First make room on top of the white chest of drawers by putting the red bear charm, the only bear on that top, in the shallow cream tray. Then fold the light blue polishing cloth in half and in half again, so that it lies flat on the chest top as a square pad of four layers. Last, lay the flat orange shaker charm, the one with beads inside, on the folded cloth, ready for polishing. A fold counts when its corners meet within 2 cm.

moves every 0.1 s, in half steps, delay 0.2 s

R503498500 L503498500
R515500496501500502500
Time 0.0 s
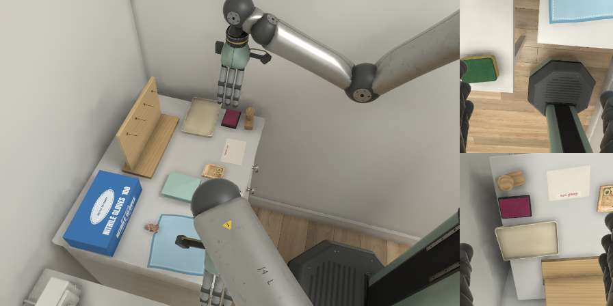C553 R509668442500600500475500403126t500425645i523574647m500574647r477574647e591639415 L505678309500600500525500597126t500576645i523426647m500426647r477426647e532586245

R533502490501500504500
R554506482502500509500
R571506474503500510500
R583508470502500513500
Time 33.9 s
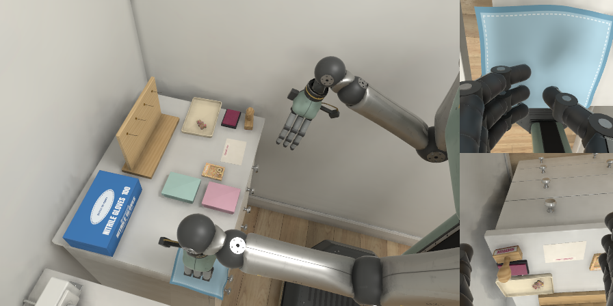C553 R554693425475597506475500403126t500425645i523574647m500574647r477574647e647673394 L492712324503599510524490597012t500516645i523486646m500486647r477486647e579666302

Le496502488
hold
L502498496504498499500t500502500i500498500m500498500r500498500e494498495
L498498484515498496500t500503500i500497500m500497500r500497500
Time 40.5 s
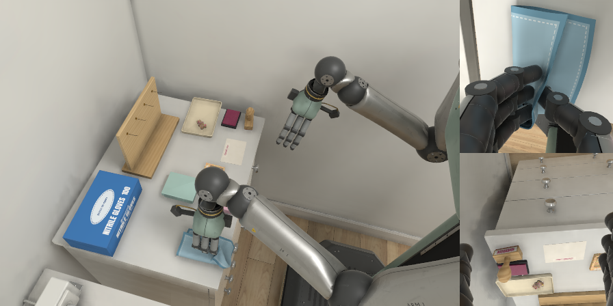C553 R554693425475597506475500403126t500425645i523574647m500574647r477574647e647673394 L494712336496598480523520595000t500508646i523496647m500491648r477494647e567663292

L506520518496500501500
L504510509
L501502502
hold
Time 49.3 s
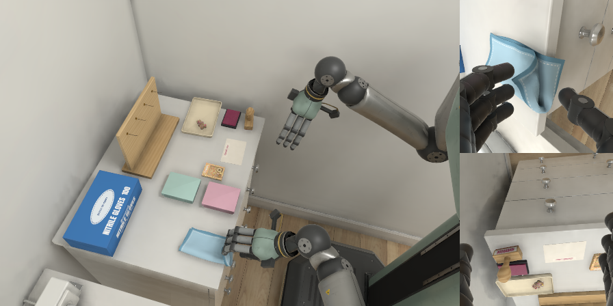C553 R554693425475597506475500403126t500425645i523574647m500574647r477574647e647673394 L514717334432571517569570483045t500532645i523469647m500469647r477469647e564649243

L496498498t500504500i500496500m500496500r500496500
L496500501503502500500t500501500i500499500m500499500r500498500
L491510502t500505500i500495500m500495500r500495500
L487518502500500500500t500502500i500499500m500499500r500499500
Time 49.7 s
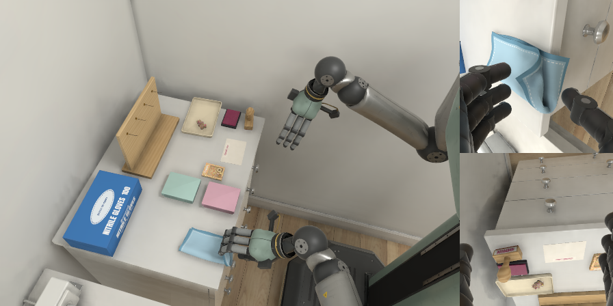C553 R554693425475597506475500403126t500425645i523574647m500574647r477574647e647673394 L512717333432571517569570482050t500535645i523467647m500467647r477467647e564648241

L481520504499500498500t500505500i500496500m500496500r500496500
L478518507499500496500t500502500i500499500m500499500r500499500
L475510506498500494500t500505500i500495500m500495500r500495500
L476502508497500490500t500501500i500498500m500498500r500499500
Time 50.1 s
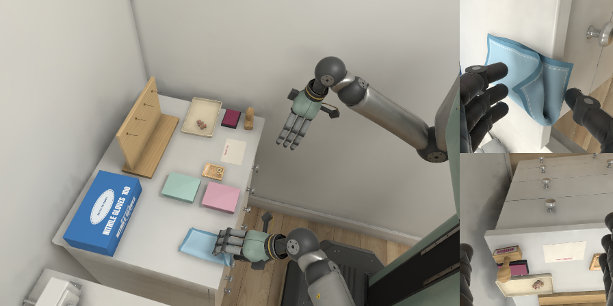C553 R554693425475597507475500403126t500425645i523574647m500574647r477574647e647673394 L509720334432571518569570482056t500538645i523464647m500464647r477464647e565649242

L486496505497500482500t500504500i500495500m500495500r500496500
L497494502495500476500t500499500i500501500m500501500r500501500
L500492500495500476500t500497500m500502500
L503494500493500478500t500499500i500501500m500501500
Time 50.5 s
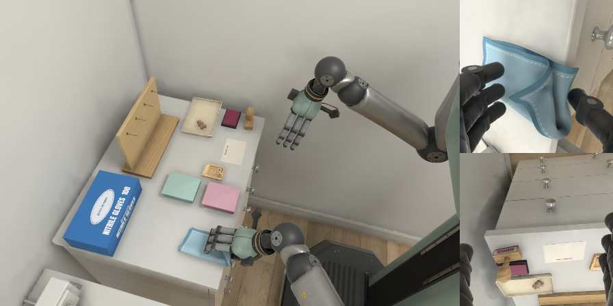C553 R554693425475597507475500403126t500425645i523574647m500574647r477574647e647673394 L504722335438577516575564481063t500541645i523460647m500460647r477461647e567652244

L504494499493500478500t500496500i500504500m500504500r500504500e534542552
L504494499494502479500t500499500i500501500m500501500r500501500
L503496498496502488500t500497500i500501500m500501500r500501500
Li500502500m500502500r500503500
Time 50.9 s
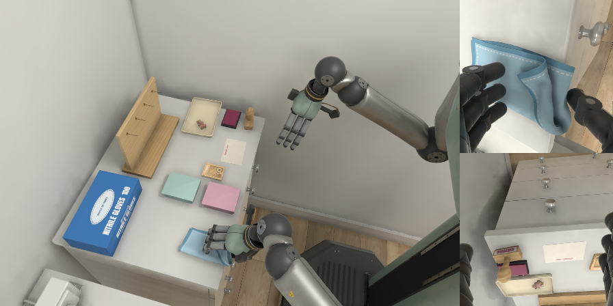C553 R554693425475597506475500403126t500425645i523574647m500574647r477574647e647673394 L504721335454588512585547478059t500539645i523462647m500462647r477463647e575660251

Li500501500m500501500r500501500
Lt500498500i500502500m500502500r500502500
Lt500498500i500503500m500503500r500502500
Lt500498500i500501500m500501500
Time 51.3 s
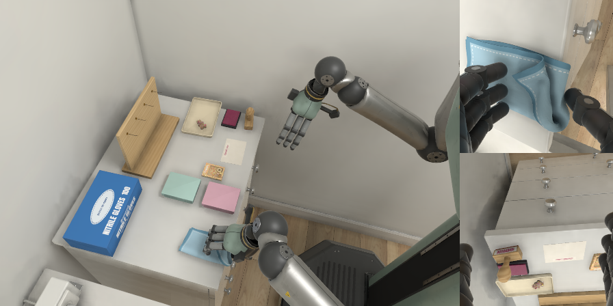C553 R554693425475597507475500403126t500425645i523574647m500574647r477574647e647673394 L504721335458590512587544477056t500538645i523463647m500463647r477464647e578663256

L503498500499500498500t500502500i500498500m500498500r500498500
L504496502499500496500t500504500i500497500m500496500r500496500
L506496501498500491500t500502500i500499500m500499500r500498500
L506496501497500490500t500504500i500497500m500497500r500496500
L506496501496500488500t500502500i500499500m500499500r500498500
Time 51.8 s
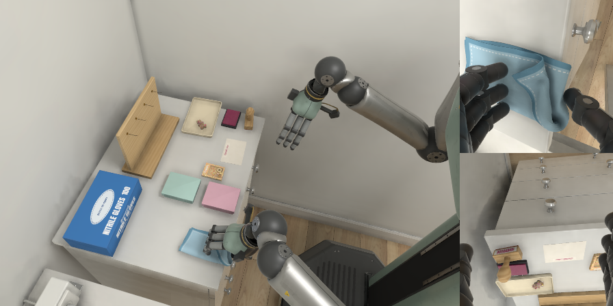C553 R554693425475597507475500403126t500425645i523574647m500574647r477574647e647673394 L505720335459590511587543477055t500537645i523464647m500464647r477465647e579664258

L506496501494498489500t500505500i500495500m500495500r500495500
L504496499494498489500t500501500i500499500m500499500r500499500
L500492500494500482500t500504500i500496500m500496500r500496500
L497490500495500476500t500502500i500499500m500499500r500499500
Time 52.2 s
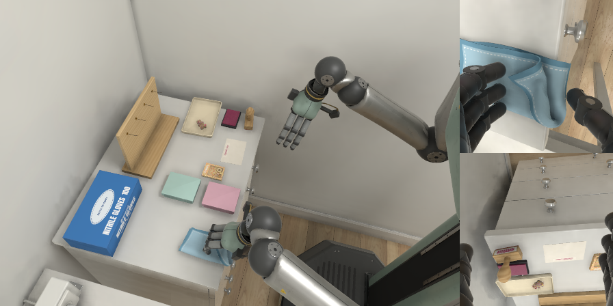C553 R554693425475597506475500403126t500425645i523574647m500574647r477574647e647673394 L506720335467594509591534476062t500541645i523461647m500461647r477461647e583668269

L497490502491500472500t500505500i500495500m500495500r500495500
L498490504490500470500t500507500i500493500m500493500r500493500e495482619
L502492506493500480500t500508500i500492500m500492500r500492500e499490558
Le507502502
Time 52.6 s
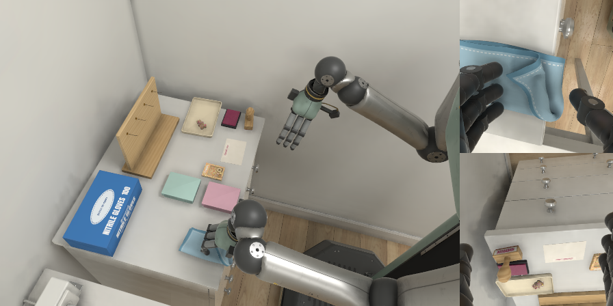C553 R554693425475597507475500403126t500425645i523574647m500574647r477574647e647673394 L505719335483598505595518475067t500543645i523458647m500458647r477458647e586670295

L502496496e510506480
Le510504477
Le509504478
Le508506481
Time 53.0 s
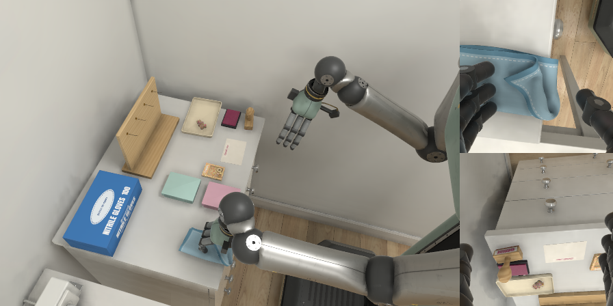C553 R554693425475597506475500403126t500425645i523574647m500574647r477574647e647673394 L506718336492600502596508475082t500550645i523451647m500451647r477451647e587669301

Le507504482
Le507504482
Le505504484
L502498499500500497500t500501500i500499500m500499500r500499500
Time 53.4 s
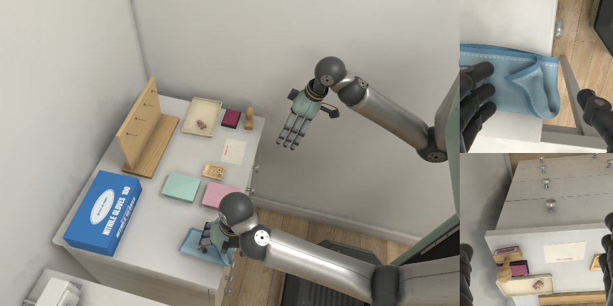C553 R554694426475597506475500403126t500425645i523574647m500574647r477574647e647673394 L506718336492600502596508475082t500551645i523451647m500451647r477451647e589670297

L497492500496500485500t500502500i500498500m500498500r500498500e476490518
L494488502492500473500t500501500m500499500r500499500
L494490502492500469500t500503500i500497500m500497500r500497500
L496494501494500472500
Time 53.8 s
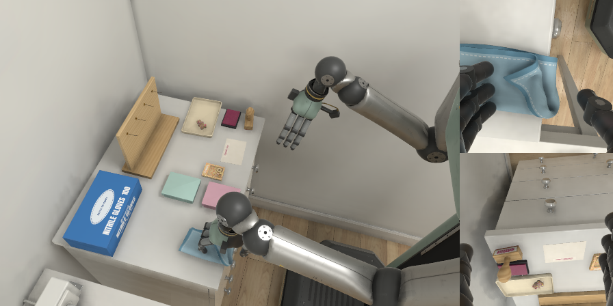C553 R554693425475597506475500403126t500425645i523574647m500574647r477574647e647673394 L505717335497600501597503475083t500551645i523450647m500450647r477450647e588670297

L497502500495500484500
L497510500497500492500
L490508500
L480502503
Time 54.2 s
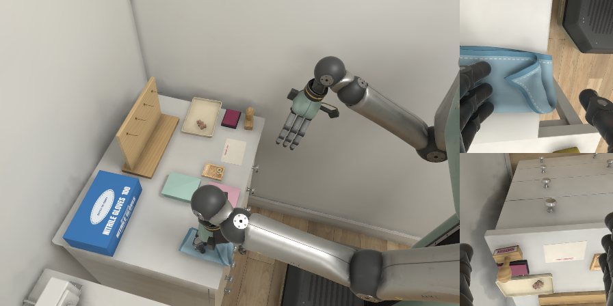C553 R554694426475597506475500403126t500425645i523574647m500574647r477574647e647673394 L504716336515599496596484475088t500553645i523448647m500448647r477448647e578666304

L475500506
L473500508
L476498505
L481498504
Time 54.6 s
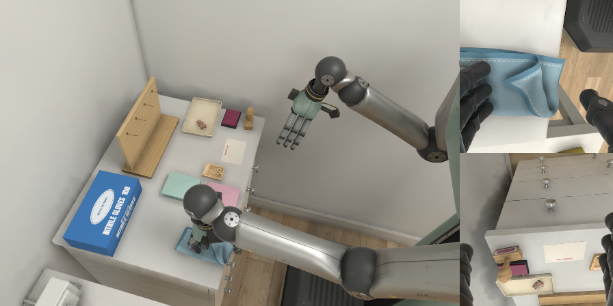C553 R554693425475597506475500403126t500425645i523574647m500574647r477574647e647673394 L500718337517598495595482475089t500554645i523448647m500447647r477447647e573663305

hold
Li500499499
L502498499
Li500499499
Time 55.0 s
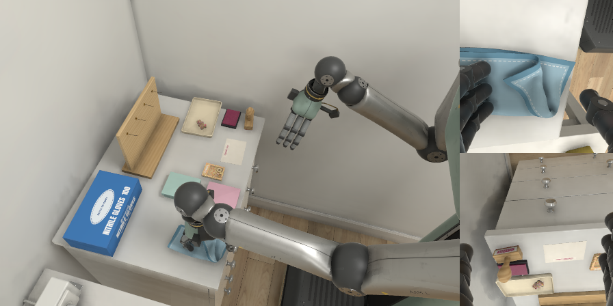C553 R554693425475597506475500403126t500425645i523574647m500574647r477574647e647673394 L496718338517598495595482475089t500554645i523448647m500447647r477447647e569661305

Li500499500
hold
L500500497i500500501
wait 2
L502498499
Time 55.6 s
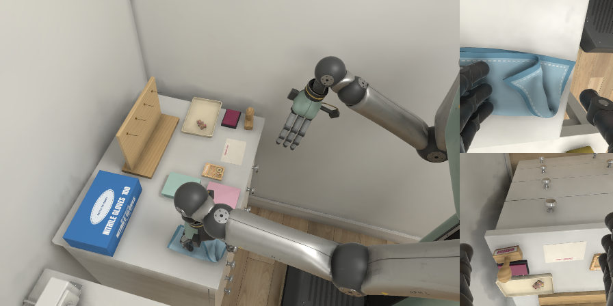C553 R554693425475597506475500403126t500425645i523574647m500574647r477574647e647673394 L496718338517598495595482475089t500554645i523447647m500447647r477447647e569661305

hold
Lr500499500
L497490500t500498500i500503500m500502500r500502500
L492476499t500497500i500501500m500501500r500500499
L488474497t500494500i500502500m500502500r500502500
L489484496t500498500i500502500m500502500r500501500
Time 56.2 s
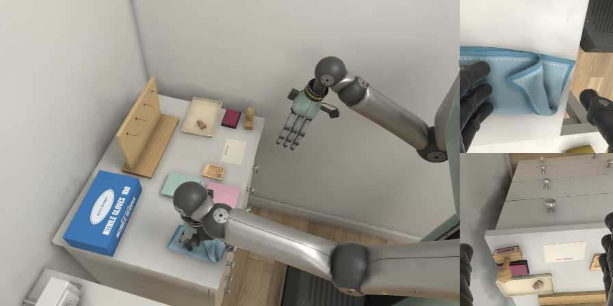C553 R554693425475597506475500403126t500425645i523574647m500574647r477574647e647673394 L495716338517598495595482475088t500553645i523448647m500448647r477448647e568661305

L489494496t500496500i500505500m500505500r500505500
L489498496t500493500i500508500m500508500r500508500
L488498494t500491500i500510500m500511500r500510500
L486498495t500492500i500511500m500511500r500511500
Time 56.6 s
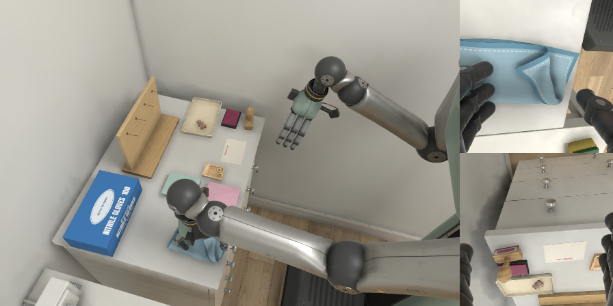C553 R554693425475597506475500403126t500425645i523574647m500574647r477574647e647673394 L492714337517598495595482475081t500550645i523451647m500451647r477451647e566659306

L485498496502500499500t500494500i500512500m500512500r500512500
L486498495t500495500i500510500m500505500r500510500
L488500494500500500500t500493500i500510500m500505500r500511500
L488500497t500491500i500505500m500506500r500505500
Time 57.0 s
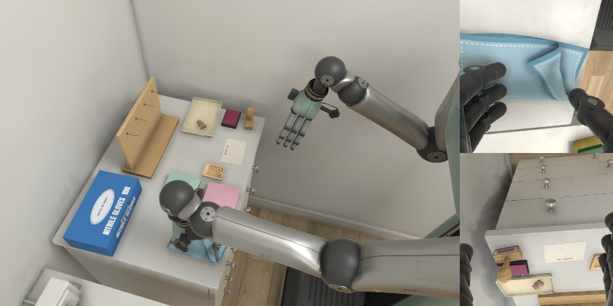C553 R554693425475597506475500403126t500425645i523574647m500574647r477574647e647673394 L489714336518598496595482475062t500542645i523462647m500462647r477462647e563657306

L488500497t500489500i500506500m500509500r500505500
L489500496t500488500i500506500m500511500r500506500
L491506494499500498500t500488500i500506500m500506500
L492512496499500496500t500495500i500506500m500506500r500506500
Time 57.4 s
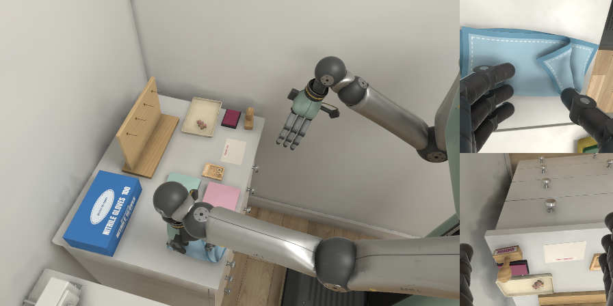C553 R554693425475597506475500403126t500425645i523574647m500574647r477574647e647673394 L486714336518598496595481475044t500533645i523471647m500471647r477471647e560655306

L494520499499500496500t500495500i500505500m500505500r500506500
L497526500499500496500t500498499i500502499m500503499r500502499
L504522499500500500500m500501499
L509506498502500509500t500499500r500499500
